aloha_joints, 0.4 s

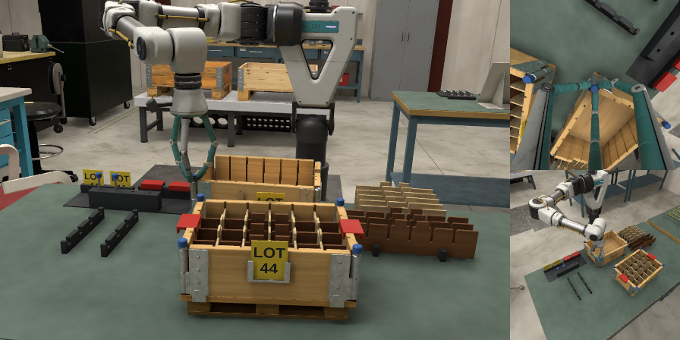R joints 100 61 -109 101 -86 79 39, 486 -274 145, -1 2 -100, -100 0 1, 16, tips 0 -15 198, 11 7 198, -12 7 198. Torso joints 445. Base. Camera 1520 -5 507, -94 -11 -31, -13 99 2
[1.749, 1.059, -1.895, 1.761, -1.503, 1.377, 0.682, 0.09, 0.000, -0.015, 0.198, 0.011, 0.007, 0.198, -0.012, 0.007, 0.198, 0.445, 0.000, 0.000, 0.000]

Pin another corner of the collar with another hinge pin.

[1.779, 1.075, -1.879, 1.772, -1.486, 1.416, 0.676, 0.10, 0.000, -0.015, 0.198, 0.013, 0.007, 0.198, -0.014, 0.008, 0.199, 0.445, 0.000, 0.000, 0.000]
